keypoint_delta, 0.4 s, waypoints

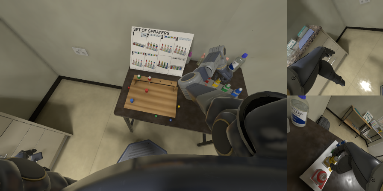R 509 645 464, 2 100 -2, 93 -3 -37, 25, tips 15 27 124, 24 67 126, 7 67 125, -10 42 56, -22 42 51. L -453 579 -14, 0 100 0, 79 0 -61, 96, tips 15 12 123, 21 -106 124, 4 -106 125, -13 -107 122, -28 -104 102. Base. Camera 743, 0 88 47, 100 0 0

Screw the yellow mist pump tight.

R500498495491499473507500537t500496500i500505500m500503500r500498507l501498504 L499500499500501500500501500 B500500500
